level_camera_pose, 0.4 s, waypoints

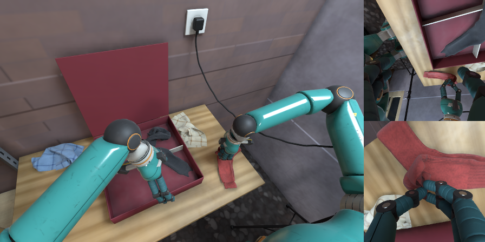R 228 649 397, -2 98 17, 6 17 -98, 0, tips 0 -4 143, 12 6 145, -12 7 145. L -6 515 220, 37 93 5, -14 0 99, 110, tips 0 64 146, 12 -63 147, -12 -63 147. Base. Camera 1447, 6 75 65, 100 -8 0
R557662349498598517506517402000t500500500i500500500m500500500 L498629305537593505486500599110t500500500i500500500m500500500 B500500500

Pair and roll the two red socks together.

Rt500504498i500496498m500494498
